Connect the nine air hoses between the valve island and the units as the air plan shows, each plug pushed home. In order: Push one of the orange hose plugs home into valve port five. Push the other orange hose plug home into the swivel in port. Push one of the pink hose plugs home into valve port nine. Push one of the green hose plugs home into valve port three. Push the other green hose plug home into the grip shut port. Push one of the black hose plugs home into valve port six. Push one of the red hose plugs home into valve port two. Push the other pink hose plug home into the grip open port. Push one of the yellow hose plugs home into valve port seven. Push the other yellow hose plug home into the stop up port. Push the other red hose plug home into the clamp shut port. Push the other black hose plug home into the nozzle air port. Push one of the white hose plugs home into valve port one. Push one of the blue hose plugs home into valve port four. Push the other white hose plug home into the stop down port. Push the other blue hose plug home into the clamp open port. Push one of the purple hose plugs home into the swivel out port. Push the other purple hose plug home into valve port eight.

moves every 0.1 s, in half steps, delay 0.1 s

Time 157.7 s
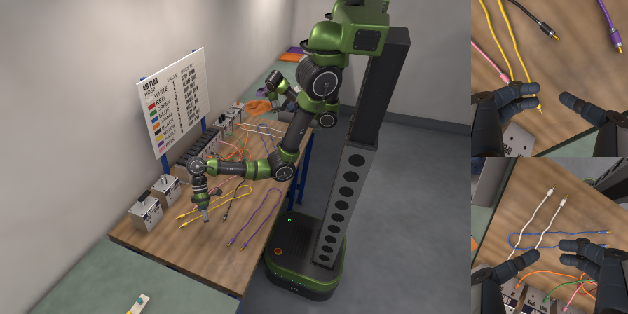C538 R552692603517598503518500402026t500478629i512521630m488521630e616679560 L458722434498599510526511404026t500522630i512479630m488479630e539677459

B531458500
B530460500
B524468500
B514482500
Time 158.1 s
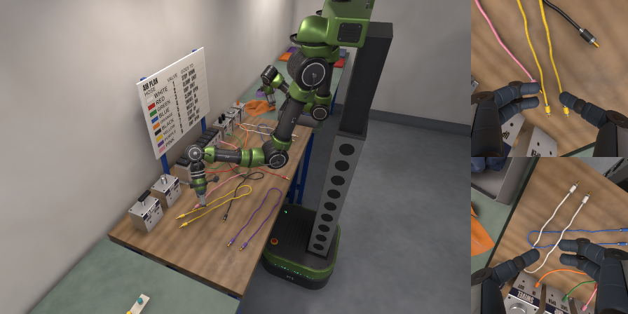C538 R547693625517598502518499402026t500478629i512521630m488521630e611679579 L453721456498600509526509404026t500522630i512479630m488479630e535677478

hold
hold
hold
hold
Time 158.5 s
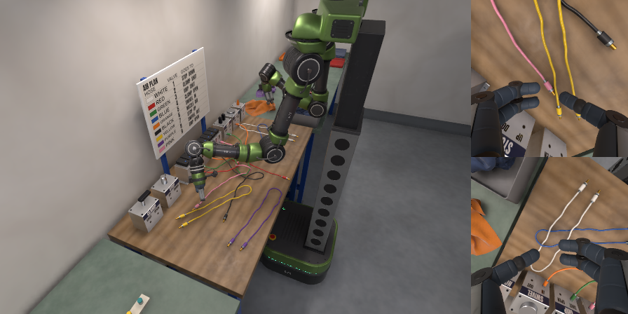C538 R546692629517599503518500402026t500478629i512521630m488521630e611679585 L452721460498599510526510404026t500522630i512479630m488479630e534677484

hold
hold
hold
hold
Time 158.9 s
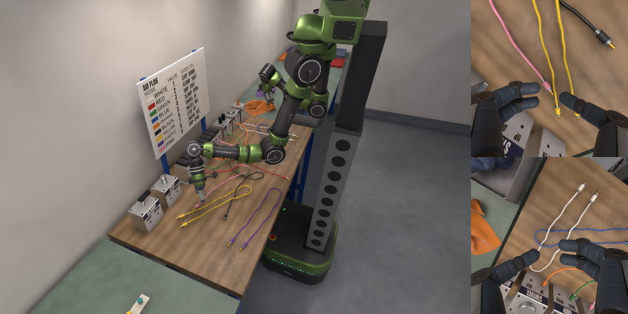C538 R546693630517598503518499402026t500478629i512521630m488521630e610679585 L452722460498600510526510404026t500522630i512479630m488479630e533677484

hold
L504498498
hold
hold
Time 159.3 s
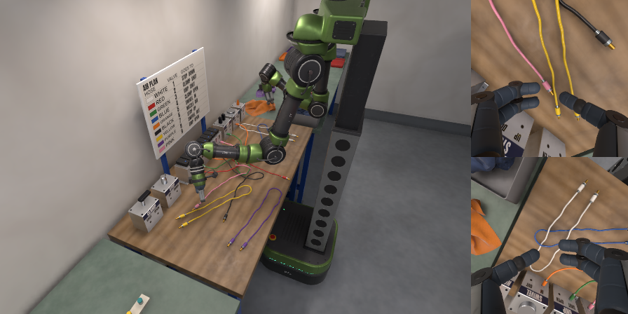C538 R546692629517599503518500402026t500478629i512521630m488521630e610679585 L452722460498599510526510404026t500522630i512479630m488479630e534677484

hold
L498506500498486500500
L492514501498472500500
L484532502496454500500
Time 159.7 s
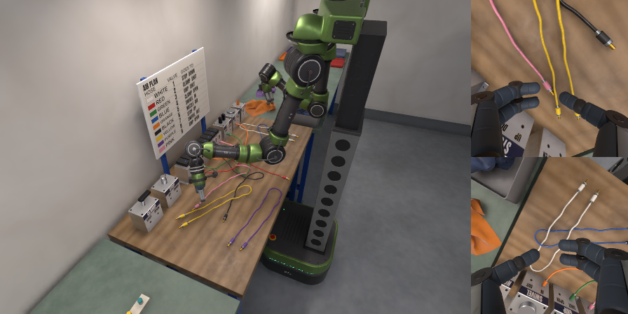C538 R546692629517598503518500402026t500478629i512521630m488521630e610679585 L452722460498600509527510404026t500522630i512479630m488479630e533677484

L478546505494444501500
L470558504492438503500
L468562502492438503500
L469560498492446501500
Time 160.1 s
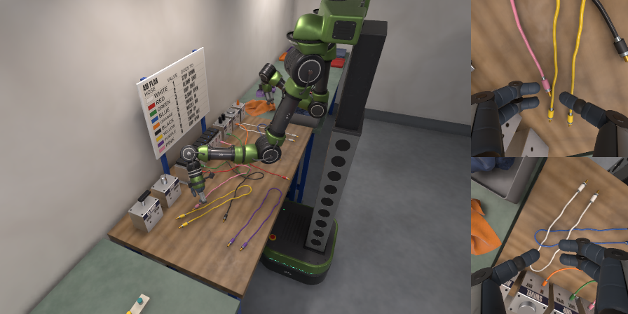C538 R546692629517598503518500402026t500478629i512521630m488521630e610679585 L449728461495600506552508415026t500522630i512479630m488479630e528675484

L477552495496456499500
L485534494498472498500
hold
hold
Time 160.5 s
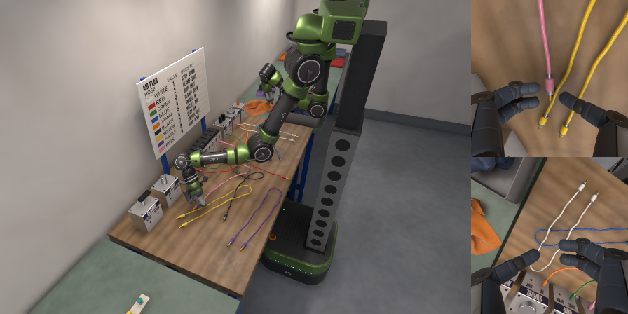C538 R546692629517598503518500402026t500478629i512521630m488521630e610679585 L444737460494600501572505431026t500522630i512479630m488479630e520672482

L502500500
hold
hold
L504504503502494502500t500499499
L507508505506490503500t500495498i500503499m500503499
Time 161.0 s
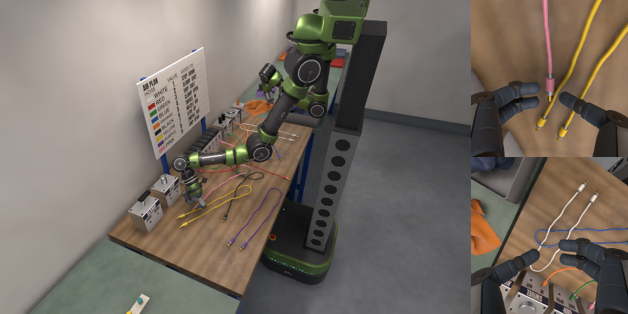C538 R546692629517598503518500402026t500478629i512521630m488521630e610679585 L444738460494600501574505433026t500522630i512479630m488479630e519671482

L509510507506486501500t500496500i500503500m500503500
L509510507506488499500t500497499i500503499m500503499
L507510505504490500500t500492496i500507498m500507498
L504510503t500499500i500501500m500501500
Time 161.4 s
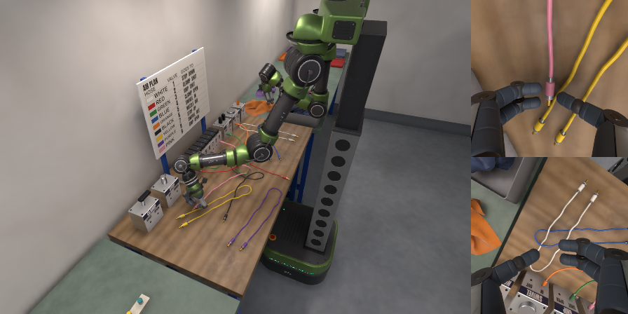C538 R546692629517598503518500402026t500478629i512521630m488521630e610679585 L444740461493600503578507438020t500518629i512481630m488481630e519672482

L502508502500498498500t500495498i500503499m500503499
L500504502498500496500t500503503i500499502m500499502
L497502504498500496500
L493500509i500499501
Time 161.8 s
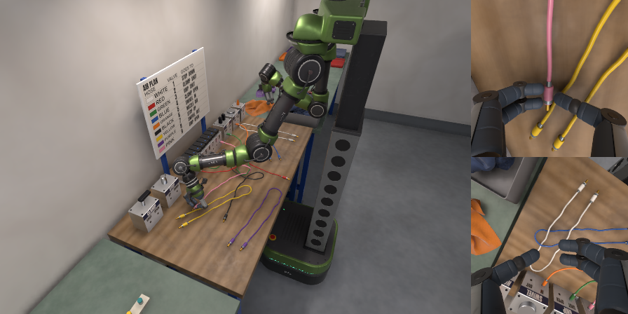C538 R546692629517598503518500402026t500478629i512521630m488521630e610679585 L445741461494600504579507440013t500514627i512484629m488484629e518671482

L489498511
L487498512
L493498507
L498498502
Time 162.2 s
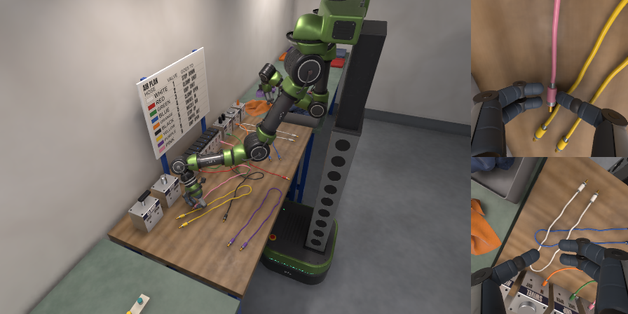C538 R546692629517598503518500402026t500478629i512521630m488521630e610679585 L443741463496600503580505440017t500517629i512484630m488483631e516670482

hold
hold
hold
L503498496500502500500
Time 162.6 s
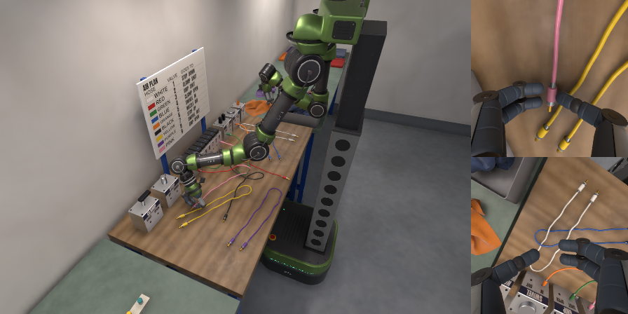C538 R546692629517598503518500402026t500478629i512521630m488521630e610679585 L443741463495600503580505440017t500517629i512483630m488483631e516670482

L505500493500504500500
L505504493
L503508496
L502508498
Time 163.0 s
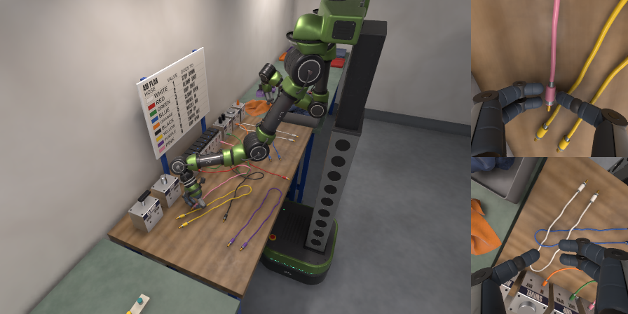C538 R546692629517598503518500402026t500478629i512521630m488521630e610679585 L443742462496600503579505439017t500517629i512483630m488483631e516670482

L502508500t500501500
hold
hold
Lt500502502
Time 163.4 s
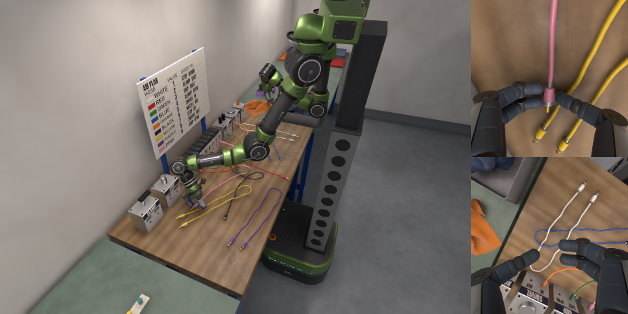C538 R546692629517599503518500402026t500478629i512521630m488521630e610679585 L443742462496600503579505438016t500516628i512483630m488483631e515670482

hold
hold
Lt500497502i500505500m500505500
L500504500
L500502500t500499501i500505500m500505500
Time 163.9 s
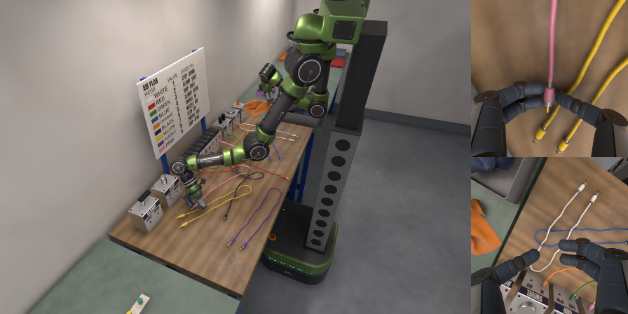C538 R546692629517599503518500402026t500478629i512521630m488521630e610679585 L443742462496600502579505438014t500516629i512485631m488485631e515670482

Lt500502501i500505500m500505500
Li500499500m500505500
Lt500497499i500502499m500502499
Lt500491496i500505497m500505496
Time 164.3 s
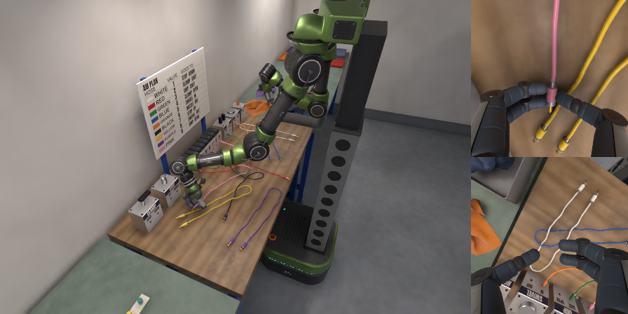C538 R546692630517598503518500402026t500478629i512521630m488521630e610679585 L443742462496600503579505438011t500517629i512488631m488490631e515670482

L502504500t500486492i500510495m500509494
Lt500485491i500510494m500510493
Lt500488494m500509495
Lt500492496i500508496m500507496
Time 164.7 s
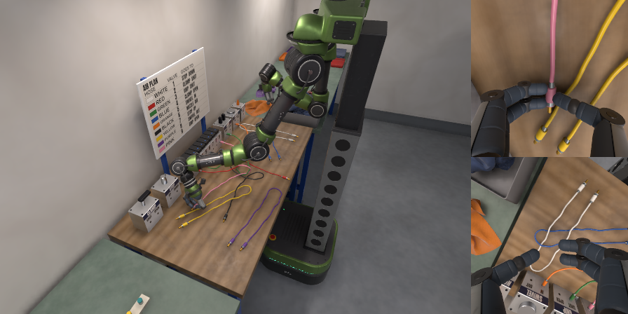C538 R546692629517598503518500402026t500478629i512521630m488521630e610679585 L443743462496600503579505438006t500513626i512489630m488490630e515670482

Lt500494498i500506497m500505497
Lt500497499i500504498m500503498
Lt500498500i500503499m500503499
L502494500500502502500
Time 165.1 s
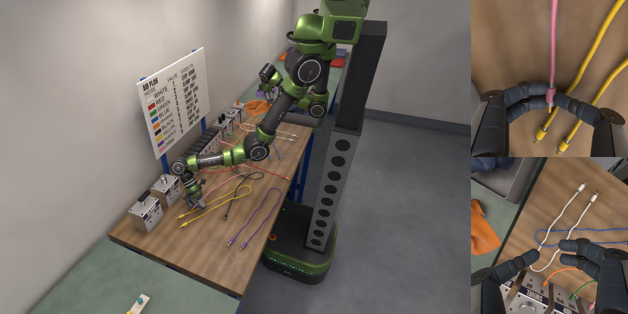C538 R546692629517599503518500402026t500478629i512521630m488521630e610679585 L443742462496600503579505438007t500513627i512489630m488489630e516670482

L502478500499504506500t500498500i500502499m500502499
L500448500498510514500
L496412500495516527500
L500394514496522533500
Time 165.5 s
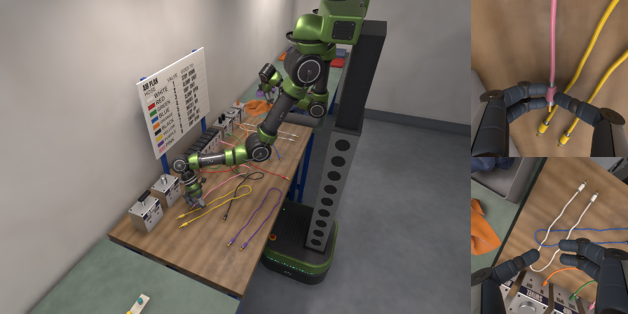C538 R546692629517598503518500402026t500478629i512521630m488521630e610679585 L442738462491600503576508436008t500514628i512489630m488490630e518671482

L517402542498530532500i500502499m500502499
L538426580499536524500t500498499i500502499m500502499
L502500500500500500500t500498502i500504501m500504501
L489524473t500498502
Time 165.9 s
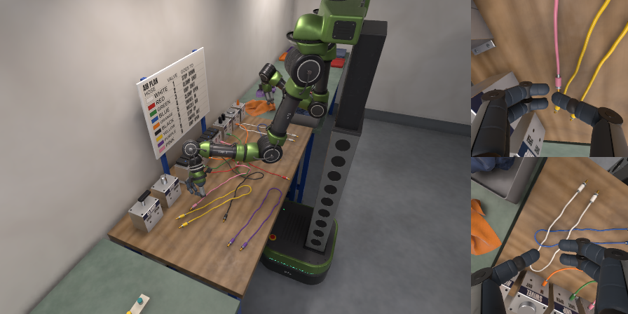C538 R546692629517598503518500402026t500478629i512521630m488521630e610679585 L445724469476597504563519425002t500511627i512491629m488492629e531676485

L479528456501482490500t500498502i500503501m500503501
Lt500496501i500503501
Lt500497500i500501500m500501500
L506498499t500496497i500503498m500504498
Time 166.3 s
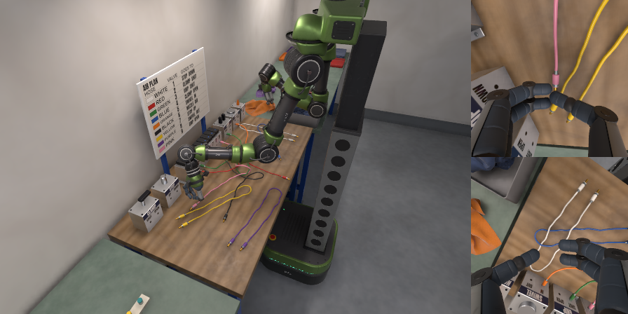C538 R545692629517598503518500402026t500478629i512521630m488521630e610679585 L442728463480598502570516430000t500508629i512495631m488495630e526674484

L504506498497500494500t500500498i500500499m500501499
L501522492496498486500t500507500i500492500m500492500
L494542485495496476500t500512501i500490500m500486501
L489558479494492470500t500514501i500484501m500484501
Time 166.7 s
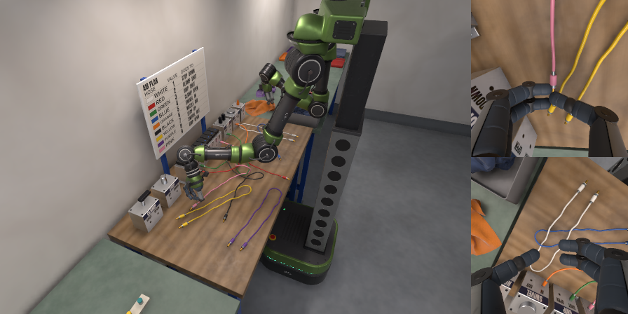C538 R546692629517599503518500402026t500478629i512521630m488521630e610679585 L442730463484599501570512430000t500510628i512493630m488493630e525674484

L492550481495492472500t500510501
L497530488
Li500497500m500497500
hold
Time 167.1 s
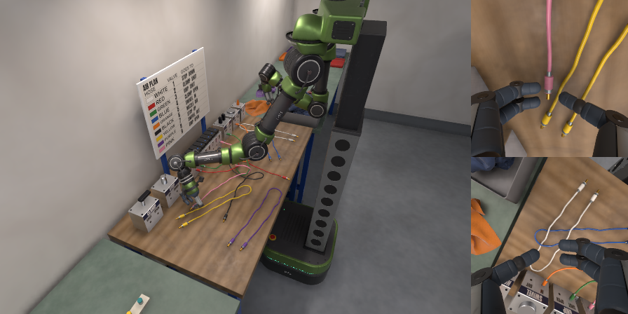C538 R546692629517598503518500402026t500478629i512521630m488521630e610679585 L441738460498600498574500433025t500522630i512479631m488480631e514669482

hold
hold
L503506506502496502500t500499500
L503514512506492501500t500497498i500502499m500502499
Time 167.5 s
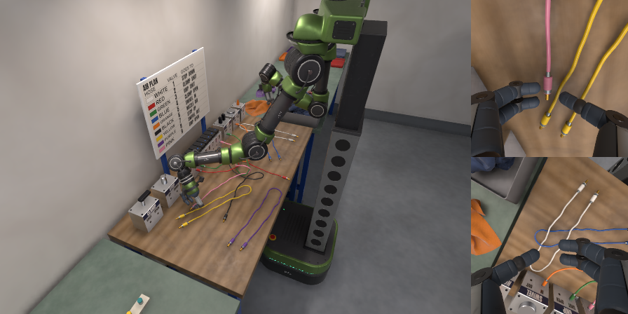C538 R546692629517598503518500402026t500478629i512521630m488521630e610679585 L441738460498600498574500433026t500522630i512479631m488479631e514669482

L504518514506490499500t500498500i500502500m500502500
L503518512504492498500t500498499
L501516508500494496500t500496498i500503499m500503499
L501516506497498494500t500500501i500500501m500501500
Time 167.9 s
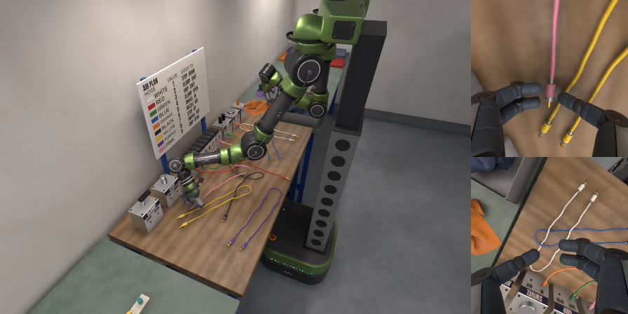C538 R546692629517598503518500402026t500478629i512521630m488521630e610679585 L441741462499600501577501436022t500520629i512481630m488481630e513669482

L500516502495500495500t500501501
L500518502495500495500i500499501m500499501
L502514502496500497500
hold
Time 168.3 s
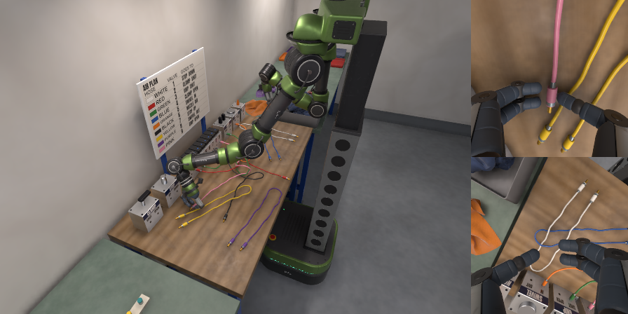C538 R546692629517599503518500402026t500478629i512521630m488521630e610679585 L441743462502600498578497437021t500519628i512481631m488481630e510667482

Lt500501502
hold
Lt500502502
hold
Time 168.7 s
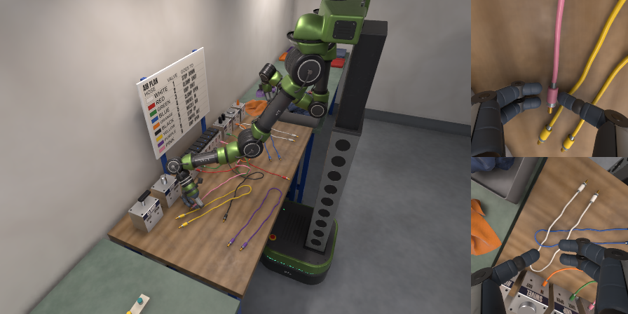C538 R546692629517599503518500402026t500478629i512521630m488521630e610679585 L441743462502600497578496437021t500519629i512482630m488481630e509666483

L504508500t500496501i500504500m500505500
L504506500t500496501i500505500
Lt500501501
L502506502502500500500i500505500m500505500
Li500505500m500505500
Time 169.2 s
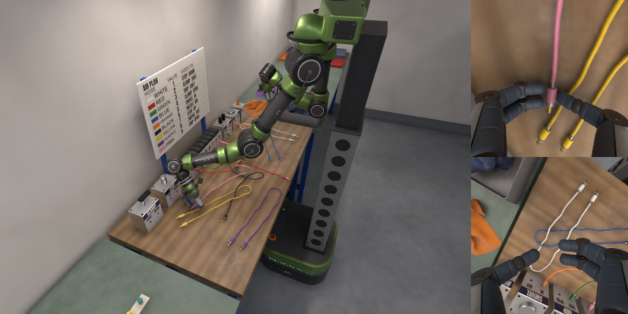C538 R546692629517599503518500402026t500478629i512521630m488521630e610679585 L441743462503600497578496437016t500518629i512486630m488486630e509666483

Lm500505500
Li500505500m500505500
Li500505500m500505500
L504498500502502504500m500505500
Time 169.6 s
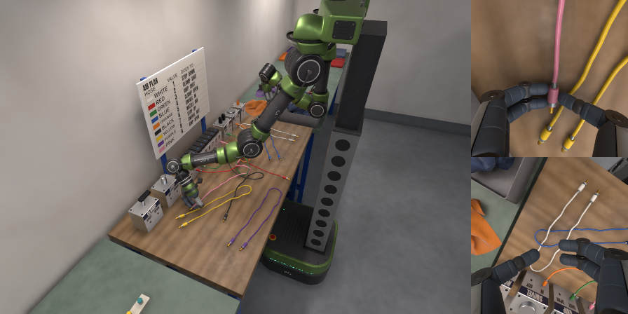C538 R546692629517599503518500402026t500478629i512521630m488521630e610679585 L441743462503600497578496437013t500520629i512490630m488491630e509666483

L504484500501506510500t500498500i500501499m500502499
L502454498500514518500t500492496i500505496m500505496
L498416498497522529500t500486492i500509494m500509494
L504394516498528534500t500485491i500511494m500510494
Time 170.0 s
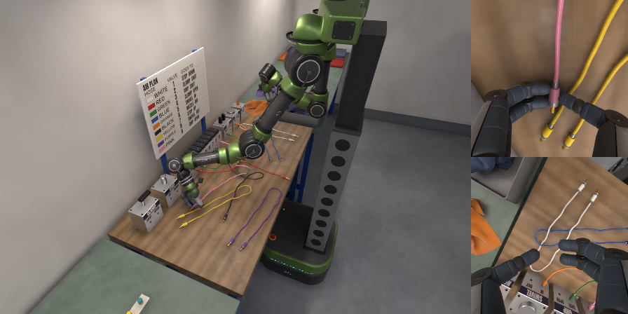C538 R546692629517598503518500402026t500478629i512521630m488521630e610679585 L441741462499600497576499435010t500520629i512493630m488493630e512668483

L521398544498534532500i500510494m500510494
L540422582501538526500
L557452618504544518500t500487493
L564476645507546511500
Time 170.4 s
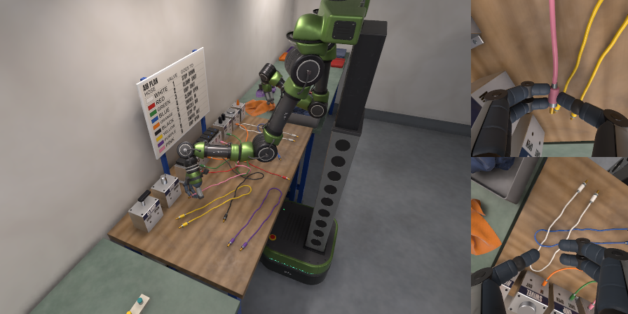C538 R546692629517598503518500402026t500478629i512521630m488521630e610679585 L442726467481598498563510423007t500518627i512493630m488493630e527675486

L568492659509546507500
L566496661509546505500
L566498661509544505500
L566498661510544503500
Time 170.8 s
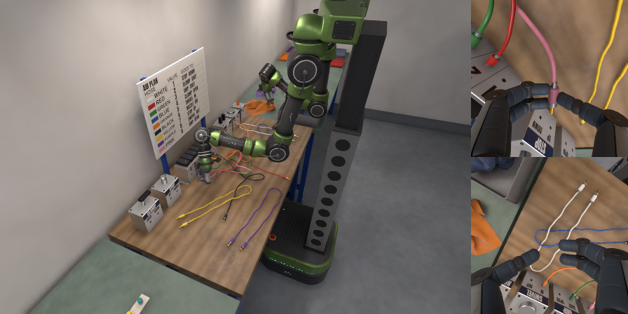C538 R546692629517598503518500402026t500478629i512521630m488521630e610679585 L452723491477597507541516410007t500517627i512493630m488493630e542678490

L566500663510544503500
L564500663510544501500
L564500663510544499500
L563498666510544499500
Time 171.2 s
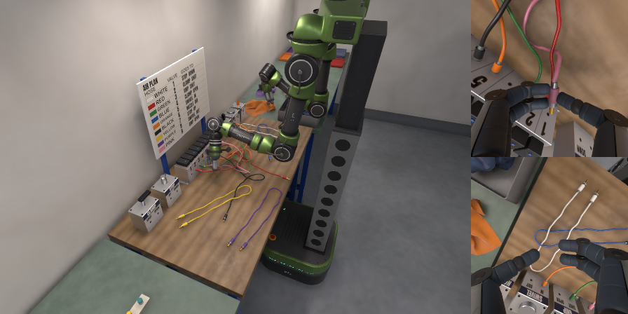C538 R546692629517598503518500402026t500478629i512521630m488521630e610679585 L462723517477596516518521404007t500517627i512493630m488493630e549679491

L562496664508544497500
L562496664506546497500
L562496664505546495500
L563496666503544496500
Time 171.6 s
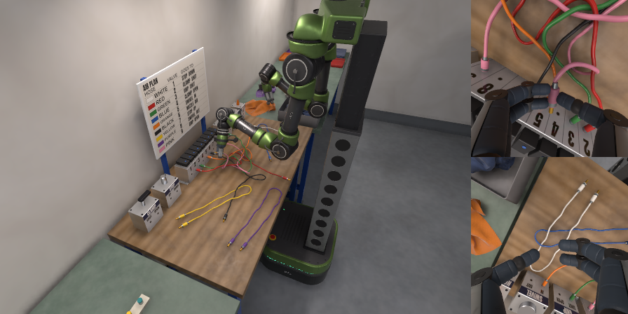C538 R546692629517598503518500402026t500478629i512521630m488521630e610679585 L471723544483596524495524403007t500517627i512493630m488493630e548679494

L561496668501542494500
L559498672497542492500
L560500674495540491500
L561504672493534489500
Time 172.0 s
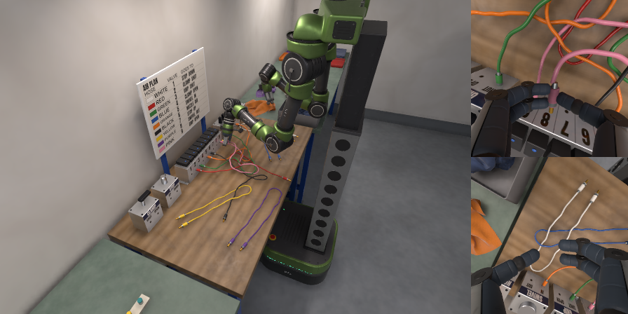C538 R546692629517598503518500402026t500478629i512521630m488521630e610679585 L481722571493596527472524407007t500517627i512493630m488493630e543677505

L565508665488528487500
L560520646486522488500
L547536621487518490500
L531546587489512491500
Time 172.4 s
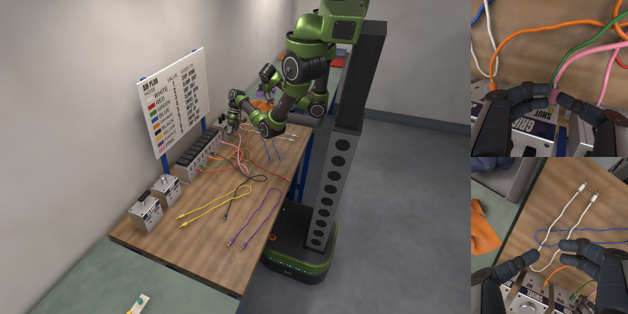C538 R546692630517598503518500402026t500478629i512521630m488521630e610679585 L491724597503598521458521412007t500517627i512493630m488493630e537670525

L515546553491506495500
L505534526
L499520510
hold
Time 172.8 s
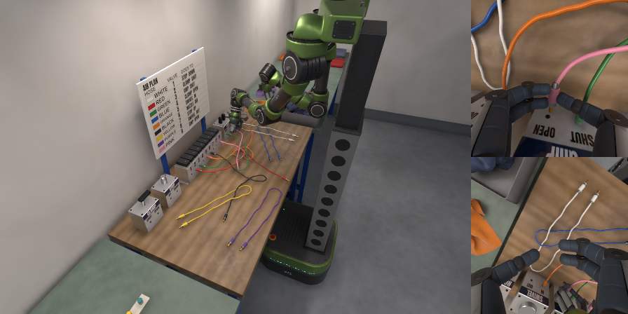C538 R546692630517599503518500402026t500478629i512521630m488521630e610679585 L495731609508599515454517413007t500517627i512494630m488493630e534662538

hold
hold
Li500509495m500511493
hold
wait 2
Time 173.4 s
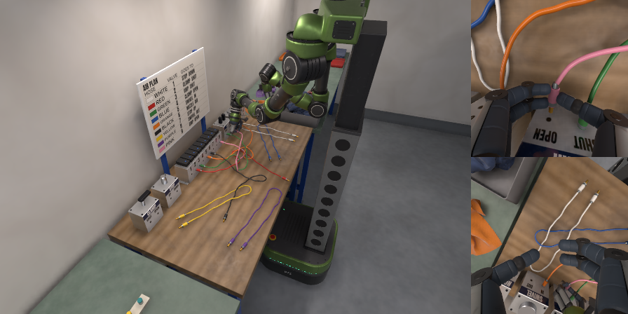C538 R546692630517599503518500402026t500478629i512521630m488521630e610679585 L494733609508599515454517413007t500517627i512494630m488493630e534661539

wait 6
L491498505502498502500
L482500514502498504500
L476500515m500512492
L479502513
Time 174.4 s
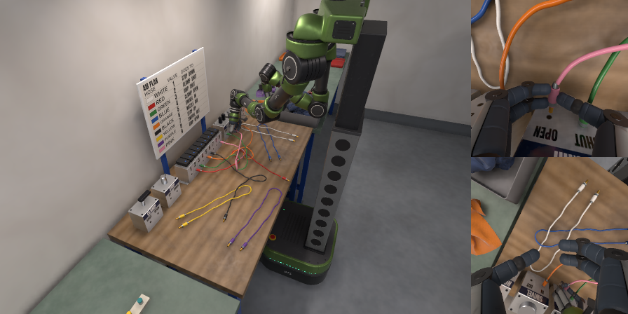C538 R546692630517599503518500402026t500478629i512521630m488521630e610679585 L493733610507599516454517413007t500517627i512494630m488493630e533660539

L483502508
L485500506
L483498508
L483498508
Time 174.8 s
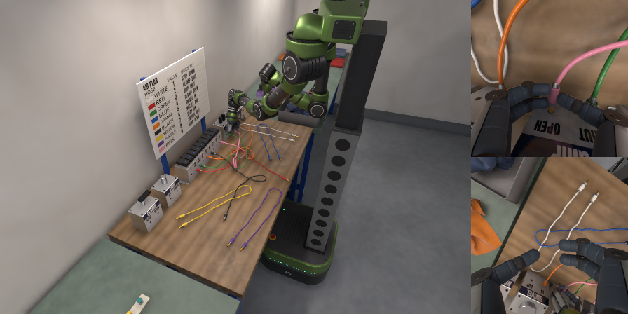C538 R546692630517599503518500402026t500478629i512521630m488521630e610679585 L490733612506599516454517413007t500517627i512494630m488493630e531658542

L487500506
hold
hold
hold
L500498498t500491496i500507497m500509494
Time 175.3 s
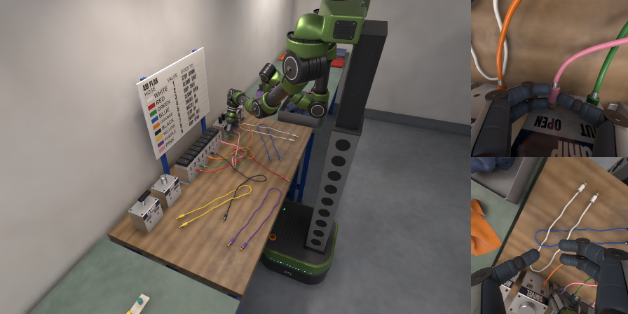C538 R546692630517599503518500402026t500478629i512521630m488521630e610679585 L489733613506599516454517413007t500517627i512494630m488493630e530656544

L505498495t500497499i500502499m500503498
L513500492500500502500t500501500i500499500m500499500
L521500487t500502500i500498500m500498500
L523500487500500500500t500503500i500497500m500498500
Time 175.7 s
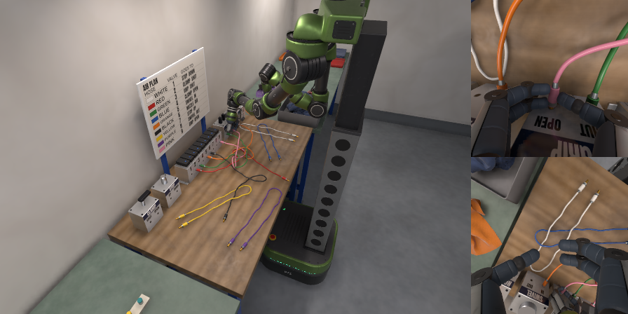C538 R546693630517598503518500402026t500478629i512521630m488521630e610679585 L489733613505599516454517413010t500519628i512493630m488492631e530657543

hold
Lm500499500
hold
hold
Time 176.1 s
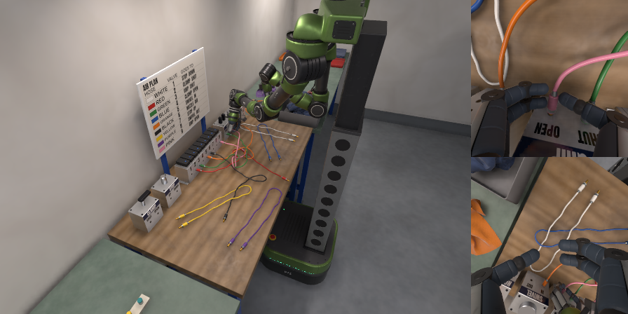C538 R546692630517599503518500402026t500478629i512521630m488521630e610679585 L492733611505599516454517413014t500521628i512490630m488490631e532659541

hold
hold
hold
L500498496
hold
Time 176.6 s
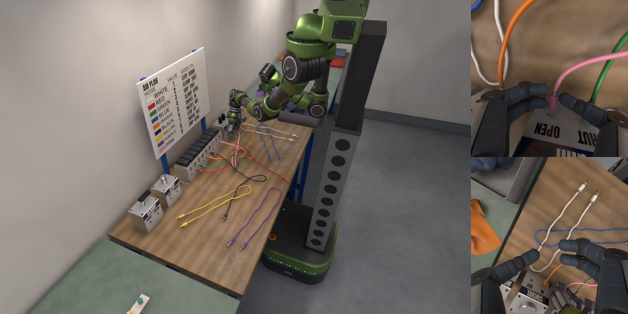C538 R546692630517599503518500402026t500478629i512521630m488521630e610679585 L492733611506599516454517413015t500521628i512490630m488490631e532659541

hold
Lt500499500i500497500m500496500
Lt500497502i500504501m500505500
Lm500505500
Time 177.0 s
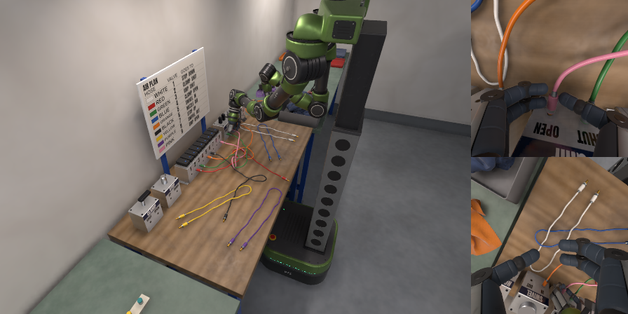C538 R546692630517599503518500402026t500478629i512521630m488521630e610679585 L491733611506599516454517413015t500521628i512489630m488489631e532659541

Lt500502501i500505500
Lt500499499i500501499m500501499
Lt500492496i500504497m500505496
Lt500486493i500507495m500509494
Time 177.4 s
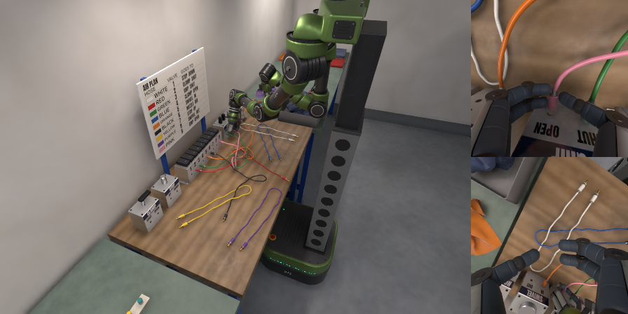C538 R546692630517599503518500402026t500478629i512521630m488521630e610679585 L491733611506599516454517413011t500521629i512493630m488492631e532659541

Lt500485491i500509494m500511493
Lt500486492i500508495m500512493
hold
hold
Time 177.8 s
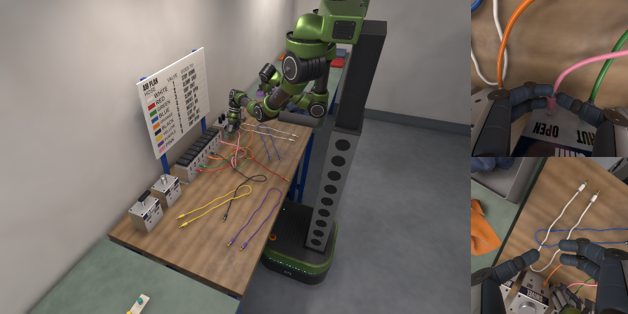C538 R546692630517599503518500402026t500478629i512521630m488521630e610679585 L491733611506599516454517413005t500517627i512497628m488492631e532659541

L496498500
L489498505
L481496508
L471494514
